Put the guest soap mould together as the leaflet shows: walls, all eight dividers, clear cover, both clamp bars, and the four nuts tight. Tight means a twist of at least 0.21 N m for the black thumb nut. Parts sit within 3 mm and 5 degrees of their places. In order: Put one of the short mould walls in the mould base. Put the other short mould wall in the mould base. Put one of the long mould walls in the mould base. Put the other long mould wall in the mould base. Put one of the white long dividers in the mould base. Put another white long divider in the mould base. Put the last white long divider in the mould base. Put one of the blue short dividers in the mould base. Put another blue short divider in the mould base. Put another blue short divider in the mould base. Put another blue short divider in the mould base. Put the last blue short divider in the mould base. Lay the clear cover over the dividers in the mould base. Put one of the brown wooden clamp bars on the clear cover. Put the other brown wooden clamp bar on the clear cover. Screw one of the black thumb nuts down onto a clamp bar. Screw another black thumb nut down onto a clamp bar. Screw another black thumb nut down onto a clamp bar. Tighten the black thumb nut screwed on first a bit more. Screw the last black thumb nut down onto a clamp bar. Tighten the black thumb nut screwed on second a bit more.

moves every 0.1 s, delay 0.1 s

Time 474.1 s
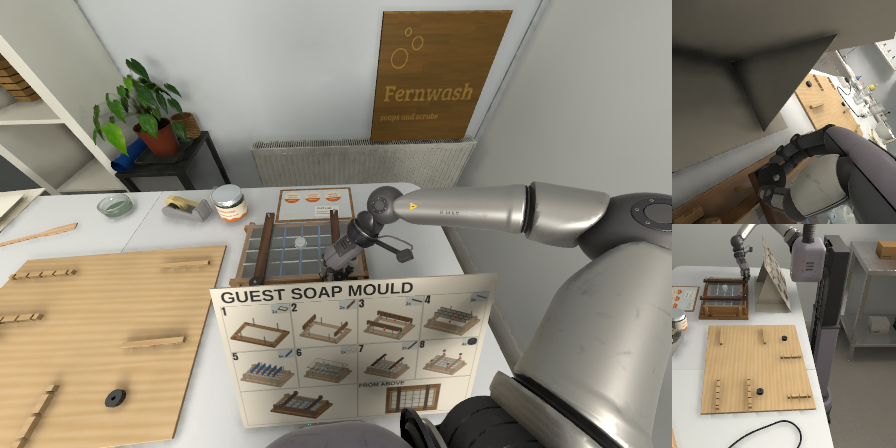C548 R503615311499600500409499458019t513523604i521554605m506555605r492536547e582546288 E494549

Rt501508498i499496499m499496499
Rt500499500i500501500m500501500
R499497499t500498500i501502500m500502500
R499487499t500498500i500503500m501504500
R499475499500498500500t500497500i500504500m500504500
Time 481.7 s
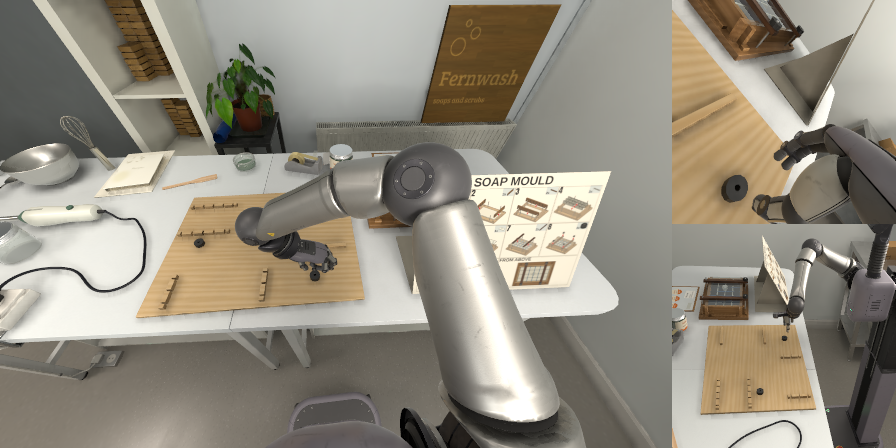C548 R488621321501600499600499509039t513514604i520564605m505565605r492534555e525538298 E494549

hold
hold
hold
R497508502500499500500i500501500
R494516505500498500500
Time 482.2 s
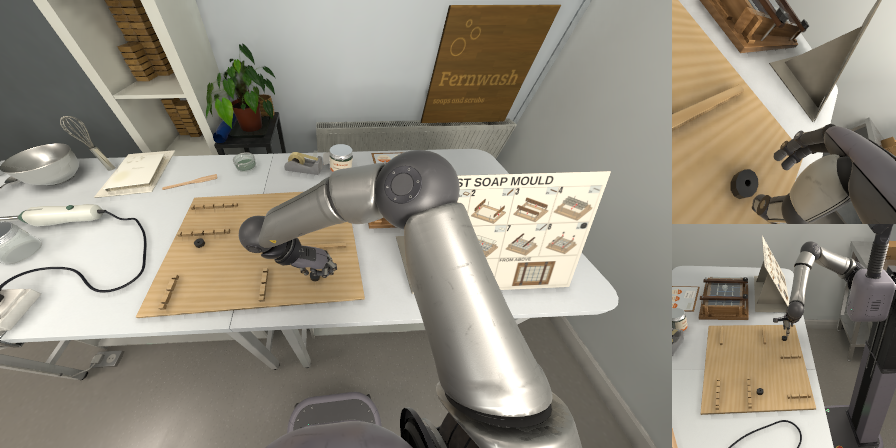C548 R488625321501600499600499509039t513514604i520564605m505565605r492534555e523541299 E494549

R493523505
R495521503500498500500
R498515501
hold
hold
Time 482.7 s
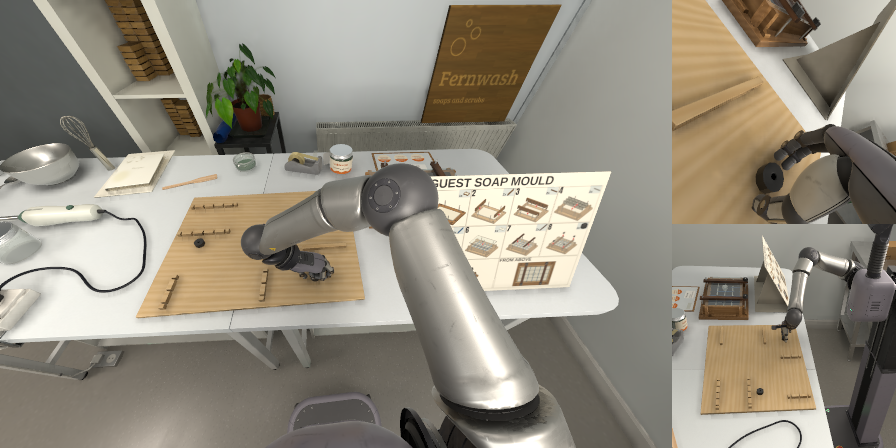C548 R486633323501600499599499511039t513514604i520565605m505565605r492534555e520546301 E494549

hold
Rt500504500i500496500m500496500
Rt500505500m500495500
Ri500496500
Rt500504500i500496500m500495500
Rt500504500i500496500m500495500
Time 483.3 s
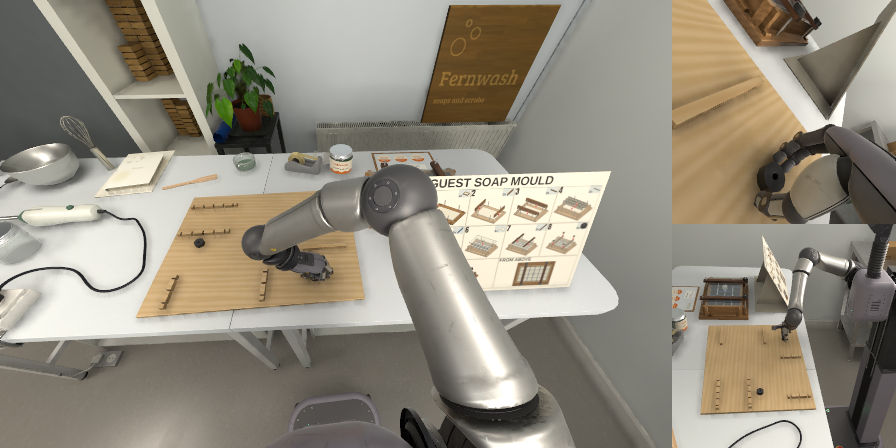C548 R486634323501600499599499511031t513517604i520561605m505561605r492534555e520547301 E494549

Ri500496500m500495500
Rt500504500i500496500m500495500
Rt500504500i500496500m500495500
R500498499t500499500i500496500m501500500
R500490499t500503499i500499500m500498499
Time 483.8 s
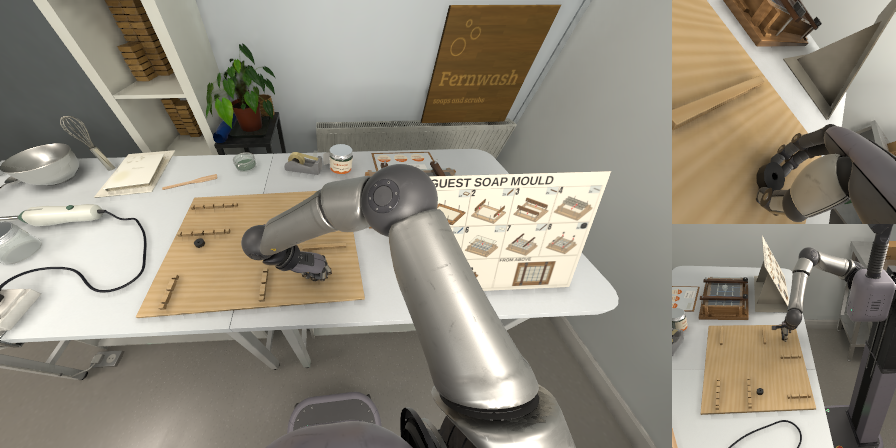C548 R486634323501600499599499511022t513521605i520557605m505555606r492534555e520547301 E494549

R500479499t500510498i499498499m500496498r500500498
R500465499t501516496i499496498m499494497
R500456498i499494498r500500497
R500451498i499493498m500493497
R500451499m500493498r500500498
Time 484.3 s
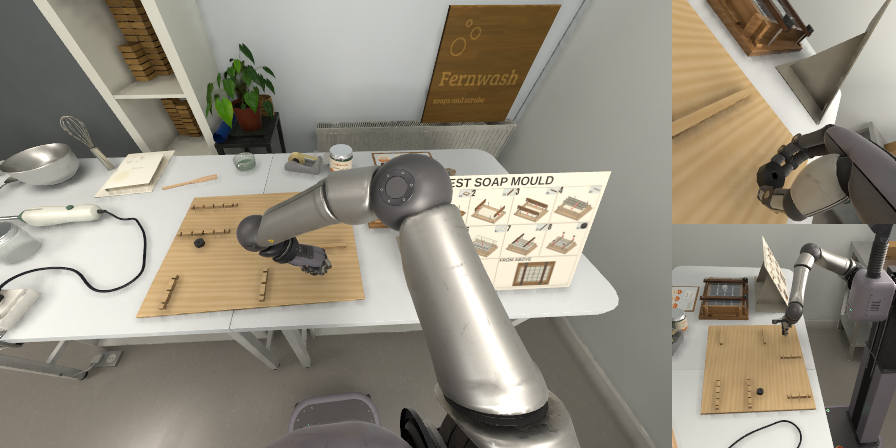C548 R487624323501600500599499511020t513523604i520556605m505554605r492534553e523541299 E494549

R499457500r500500498
R499465500r500500498
R499479499
Rr500500498
R499497499
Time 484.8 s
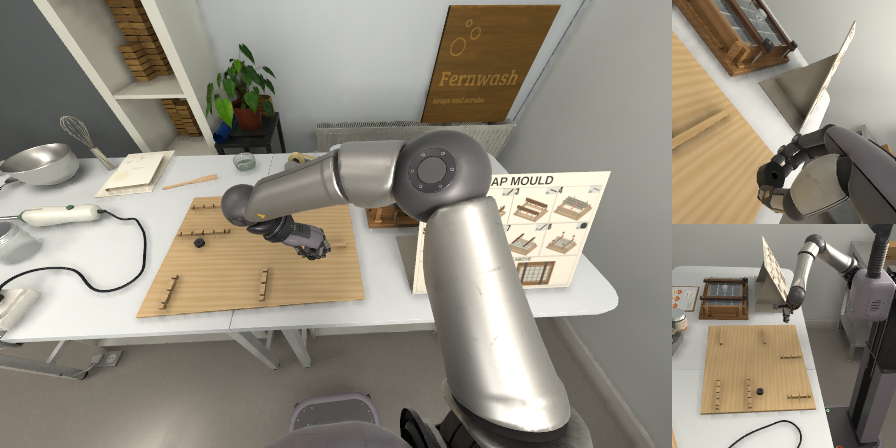C548 R486607323501600499599499511020t513523604i520556605m505554605r492534550e526533295 E494549

hold
Rr500501498
hold
R499501501501499500500e497497497
R498503503501495500500e494496496
R495506508500489500500r499501500e491495494
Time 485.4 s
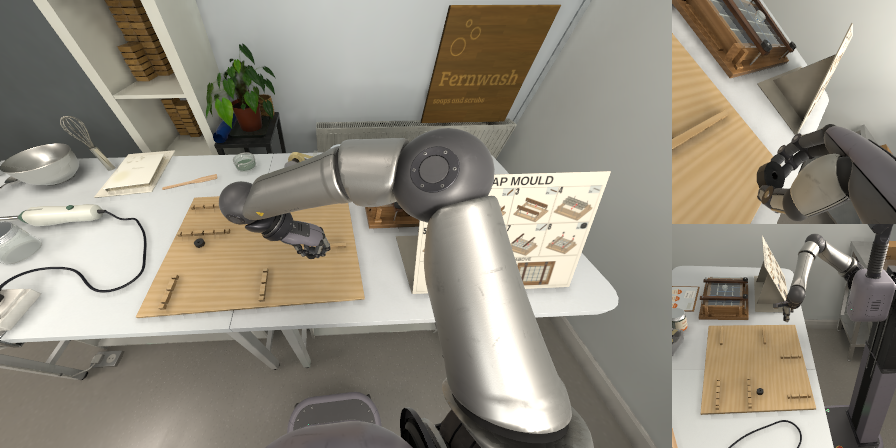C548 R486606323501600499599499511020t513523604i520556605m505554605r492535547e526533295 E494549

R492508513500481500500e489495493
R490510518500473500500e487494491
R488511524500465500500e487491488
R488509528500458500500e490488486
R489507532500453500500e494486486
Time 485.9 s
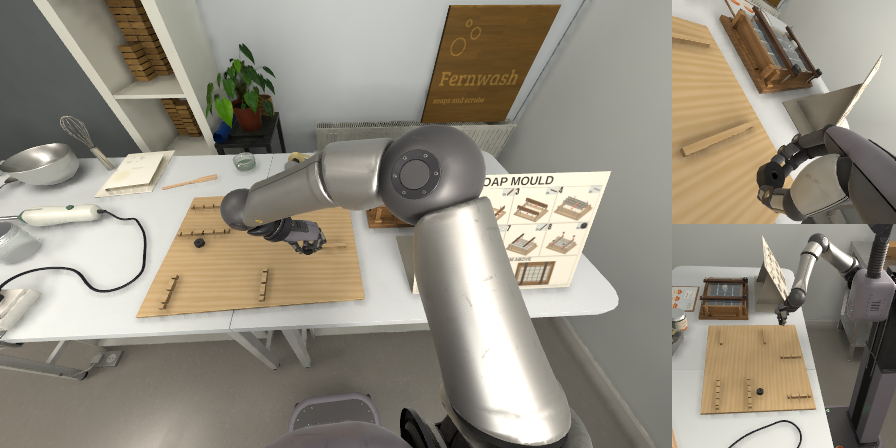C548 R483610329501600500592499540020t513523604i520556605m505554605r491536547e521530291 E494549

R491503534501449501500e501485487
R494500537500447501500e507485489
R497497538500446501500e513487492
R500494539500446500500e519491497
R503492537500450501500e524496503
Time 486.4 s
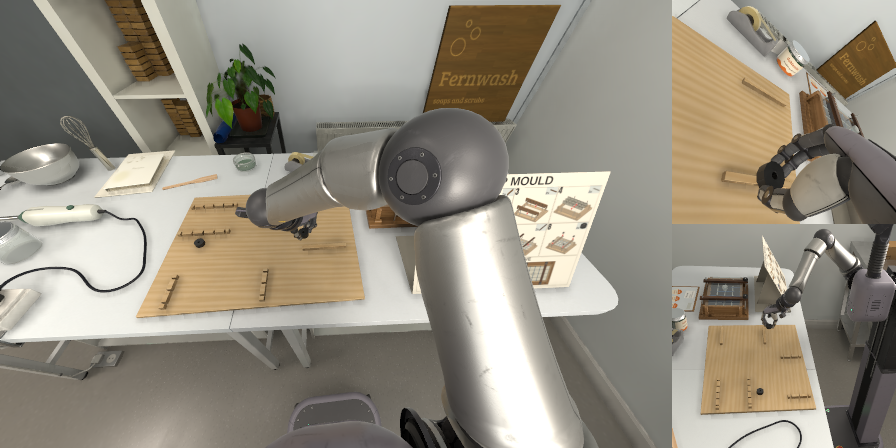C548 R479612344501600499541500591020t513523604i520556605m505554605r491536547e521525287 E494549

R505491534501456501500e527501509
R506491530501463501500e529506512
R506492525501470501500e529510514
R506493522500476500500e528513515
R505493518500480500500e526514514
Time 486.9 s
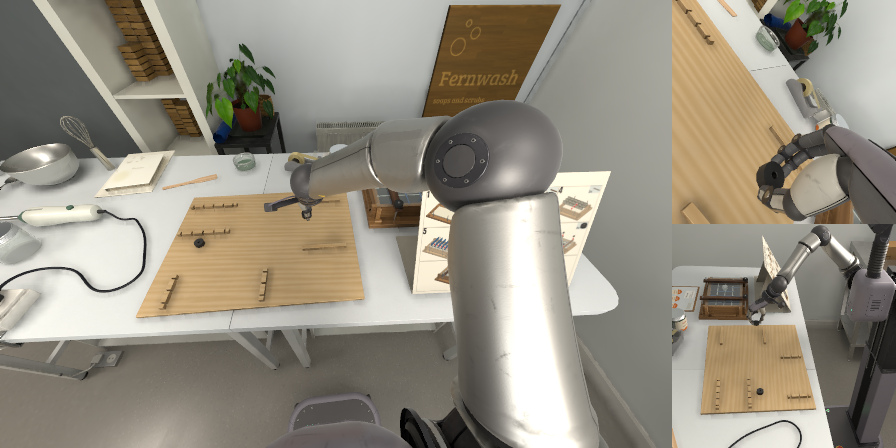C548 R481609358500600500479500598020t513523604i520556605m505554605r491536547e532525290 E494549

R505494515500483500500e523514513
R504494512501486500500e519513510
R504495510501490500500e516511508
R503496507500493500500e511509506
R502497504500495500500e507506504
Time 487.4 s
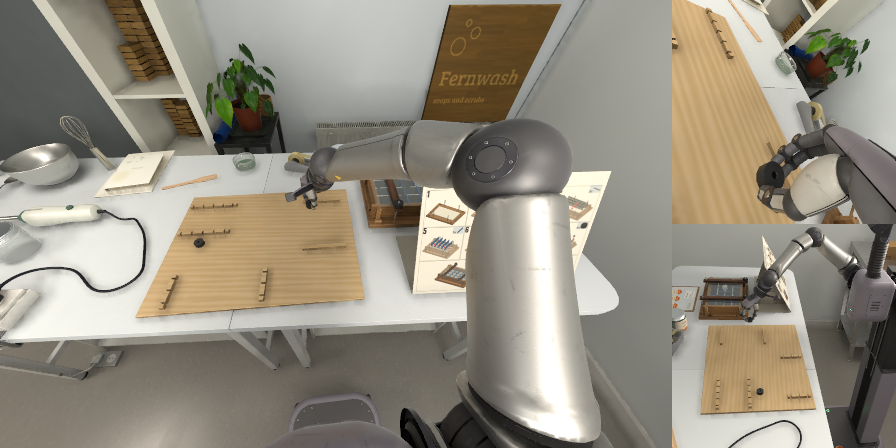C548 R483606364500600500456500590020t513523604i520556605m505553605r491536547e542531295 E494549

hold
hold
hold
hold
Rt499513497 B504496500
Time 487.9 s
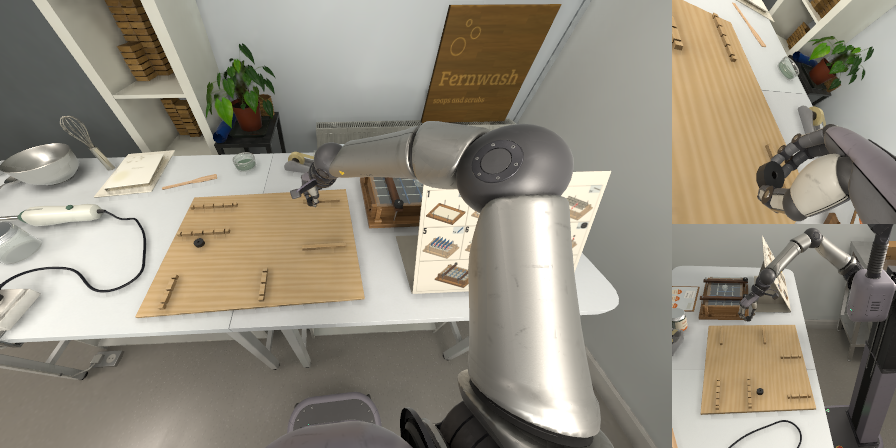C548 R484606366500600500452500588020t513523604i520556605m505553605r491536547e544532296 E494549

B512487501
B523477501
B533467502
B540460502
B544455502
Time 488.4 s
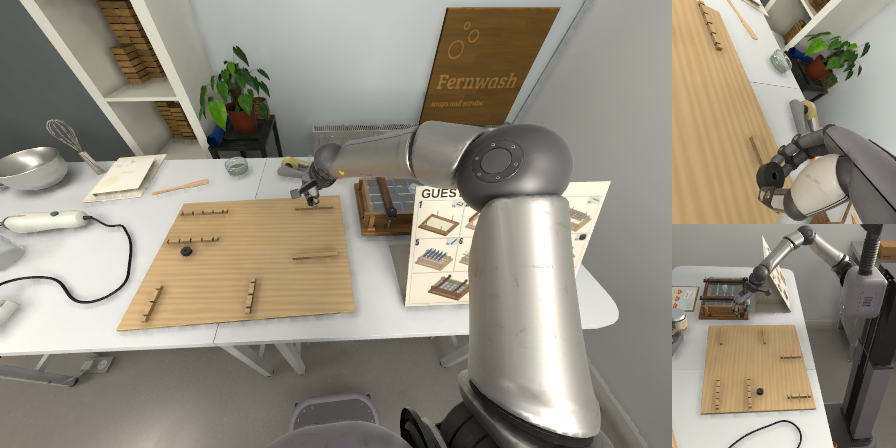C548 R484605366501600501452500588020t512523604i520556605m505554605r491536547e542532295 E494549

B545455502
B543457502
B538461502
Rt501513496 B531468501
B522478501
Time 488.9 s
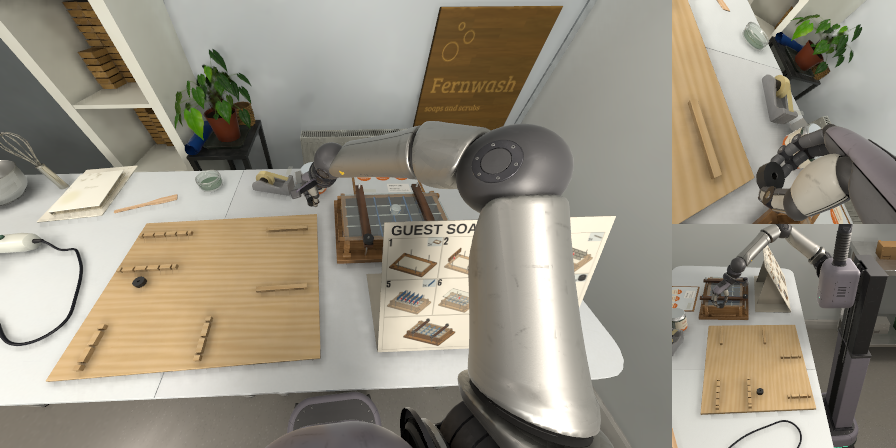C549 R483606365500600500452500588020t512523604i520556605m505554605r491536547e541532293 E494549

B511489501
B508495500
B517493500
B532486500
B543481500
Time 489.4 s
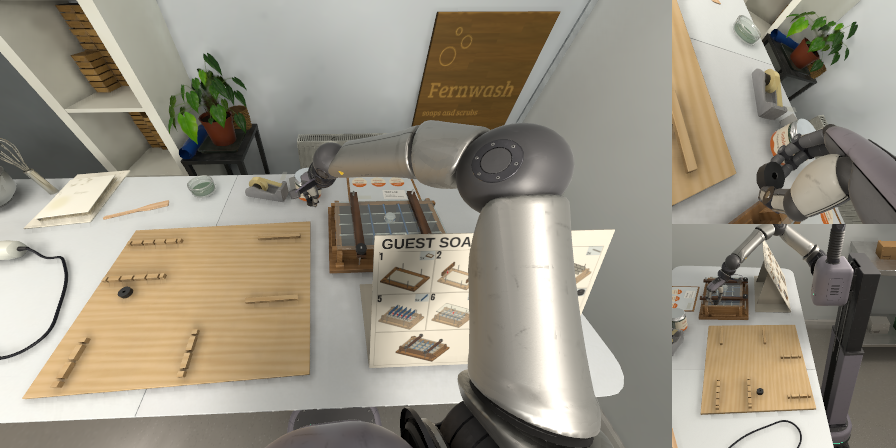C548 R484605367501600501452499588019t512523604i520556605m505554605r491536547e544532297 E494549

R504505509 B545481500
B537484500
B522490500
hold
hold
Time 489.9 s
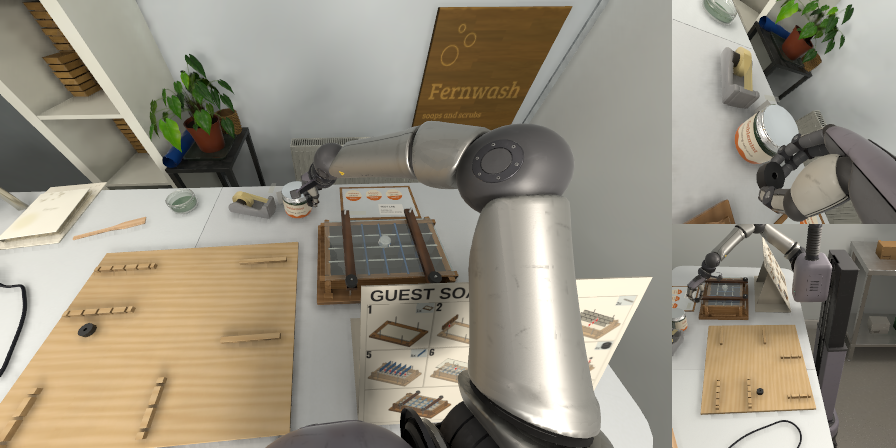C549 R483606365500600500452500588019t512523604i520556605m505554605r491536547e543532293 E494549

Rt502513496
hold
hold
hold
hold
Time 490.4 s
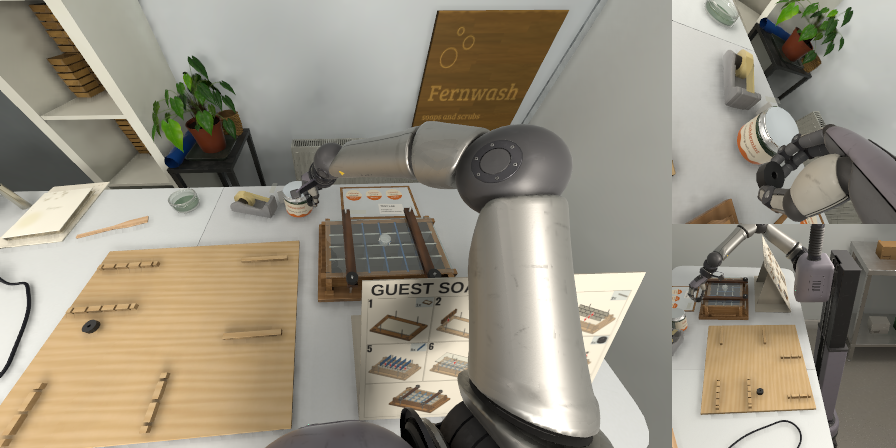C548 R483606366500600500452500588019t513523604i520556605m505553605r491536547e543532296 E494549

hold
R507499499
R516500500
R529500501
R537499501
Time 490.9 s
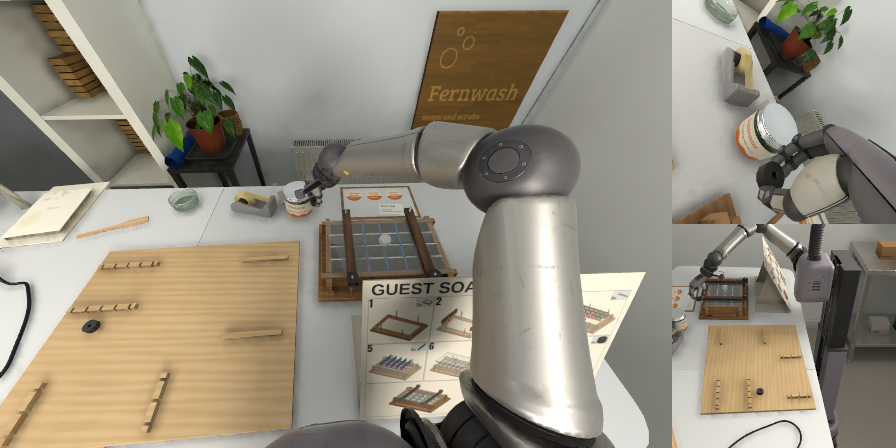C548 R487606366500600500452500588019t513523604i520556605m505553605r491536547e545532296 E494549

R541498501
R540499501500501500500e529501493
R531503501
R521506500
R509505499
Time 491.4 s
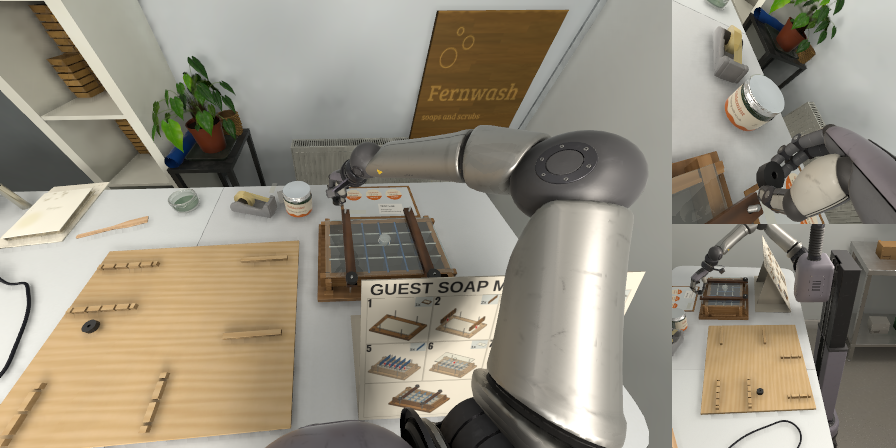C548 R502606367500600500453500588019t513523604i520556605m505553605r491536547e557533294 E494549

R503503499
hold
hold
hold
R504502497
R508504495
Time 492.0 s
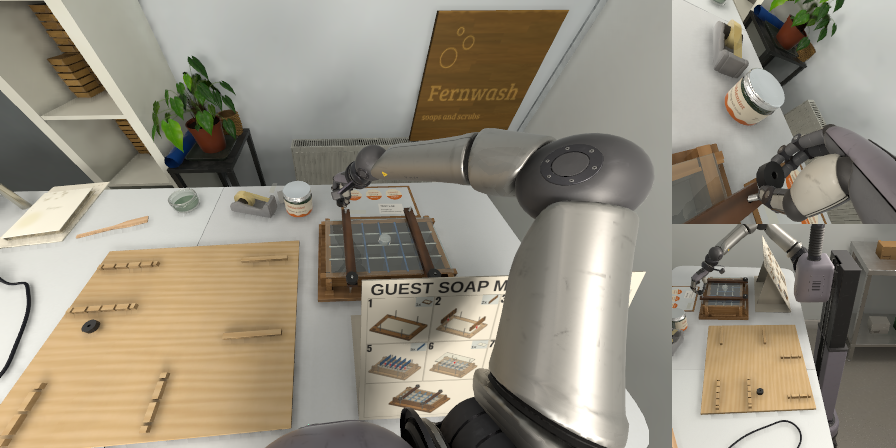C548 R504608367500600500453500588019t513523604i520556605m505553605r491536547e559533294 E494549

R510507494
R508507495
R504508496
R501507498
R500506498
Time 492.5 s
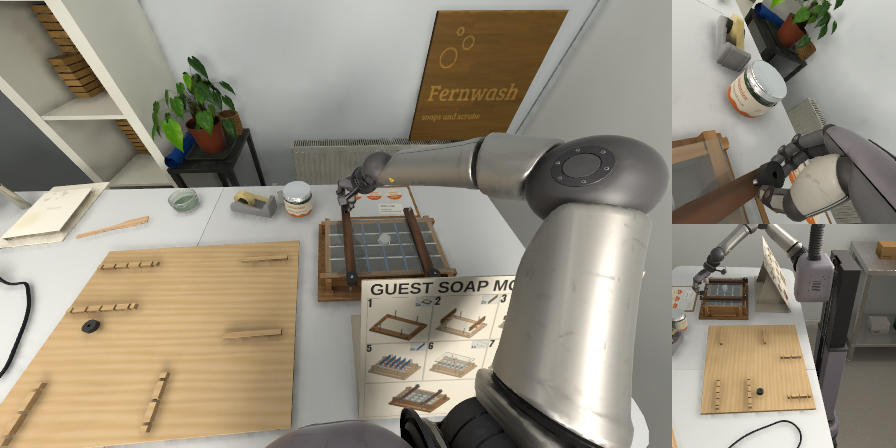C548 R508610366500600501453499588019t513523604i520556605m505554605r491536547e561533293 E494549

hold
hold
R499505499
hold
R499499500t499512497
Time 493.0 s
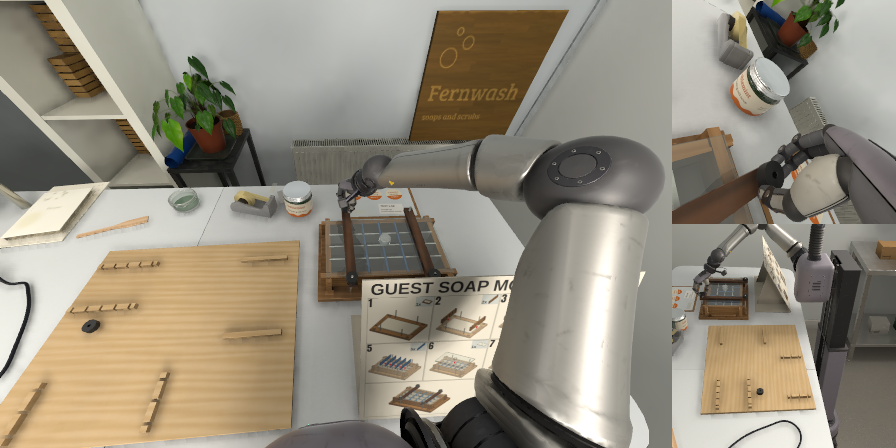C548 R508612365500600500453500588019t514523604i520556605m505553605r491536547e561534293 E494549

R499495500
R499492500
R499491500
hold
hold
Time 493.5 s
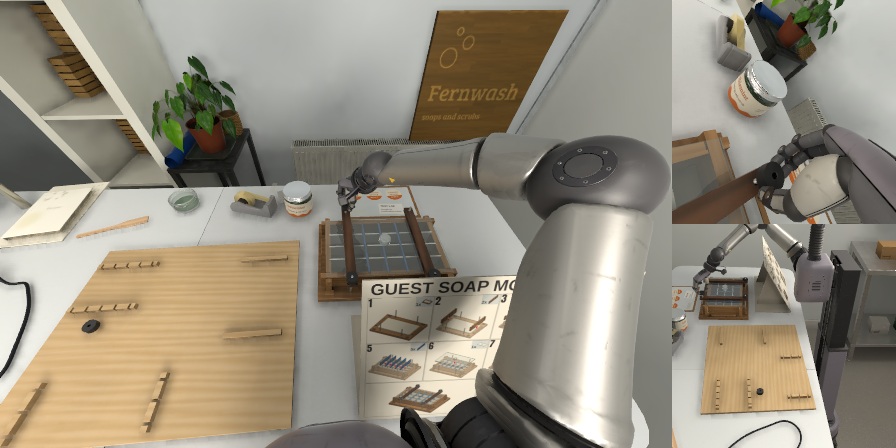C548 R508610366500600500453500588019t512523604i520556605m505553605r491536547e561533293 E494549

hold
R499501498
R499503498
R499505498
R499506498
hold
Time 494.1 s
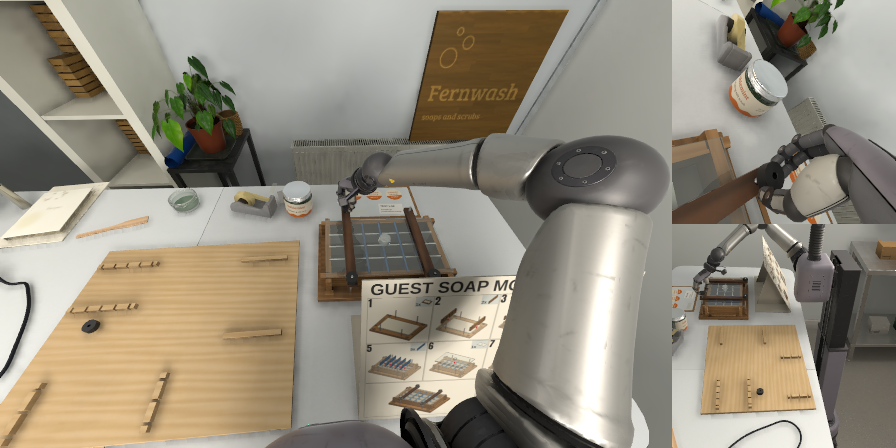C548 R508611365500600500453500588019t512523604i520556605m505553605r491536547e561533293 E494549

hold
R500500499
hold
hold
hold
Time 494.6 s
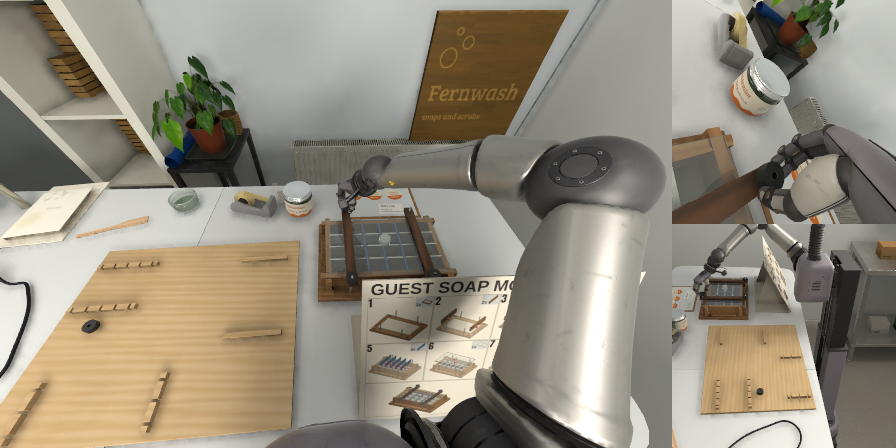C548 R508612365500600500453500588019t512523604i520556605m505553605r491536547e561534293 E494549

R499501499t501516496i499492498m500493497
R499503499t502520493i499490497m500491496
R499505499t502521493i499489497m500490496
R499505498500501500500t502521493i499488497
R499504498500507500500e483489498
R499503498500514500500m500490496e467480495
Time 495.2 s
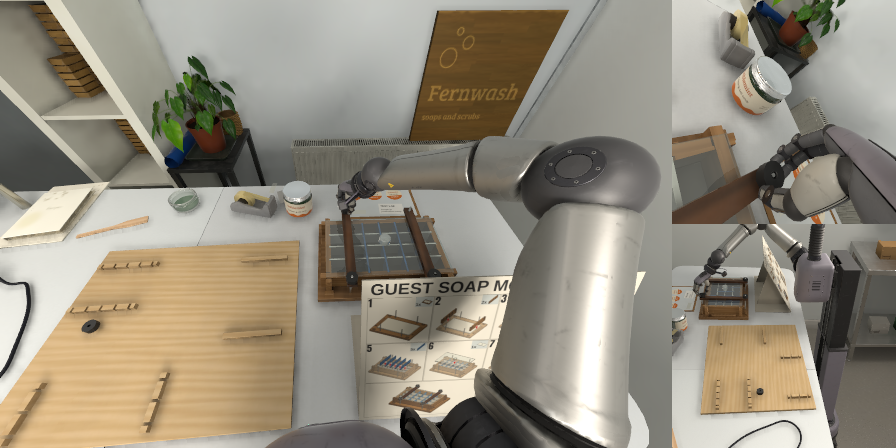C548 R508613365500600500453500588018t513523604i520556605m505553605r491536547e561534293 E494549

R499503498499525499500
R499503498499535499500
R500503499499547499500
R500502499500556499500e418491486
R500502500500561499500
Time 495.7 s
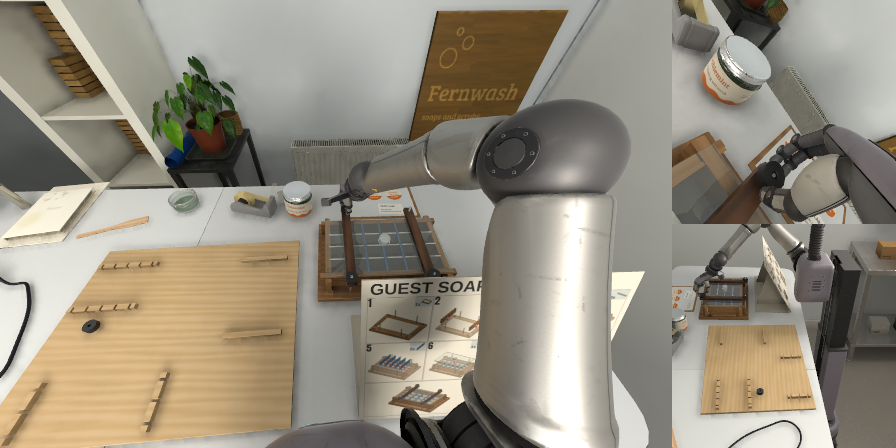C548 R508613365500600500489500599018t511523604i521555605m505553605r491536547e540524290 E494549

R499502500501563500500
R499503500500563500500t504522493e471524513
R499502500500562500500e487530522
R500502500500557500500
R500502501500549500500t506523492i498491497e497534524
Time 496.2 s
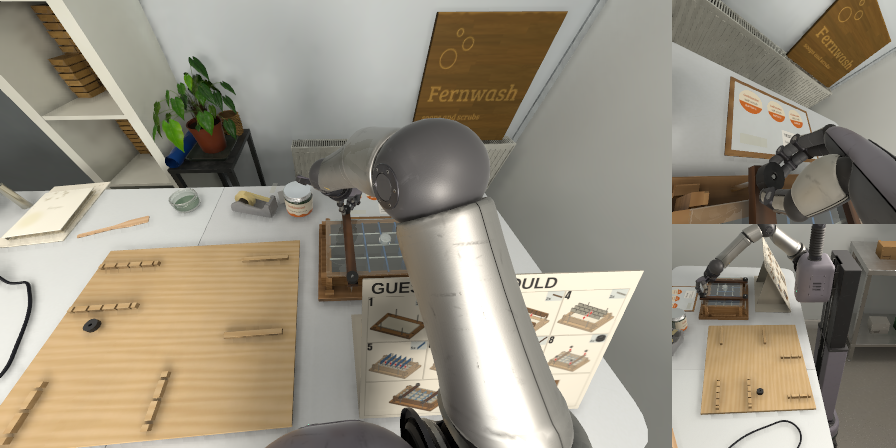C548 R508613366500600500571500570018t510522604i521554605m506552605r491536547e520530291 E494549

R500502501500538499500
R500502501500528500500
R500502501500517500500
Rt508524492
hold
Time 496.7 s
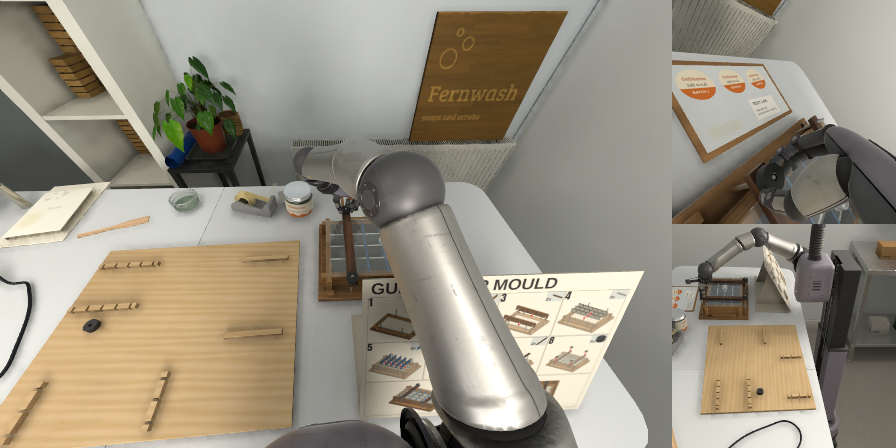C548 R508613365500600500597500524018t510522604i521553605m505552605r491536547e519540298 E494549

hold
hold
R500500501
hold
hold
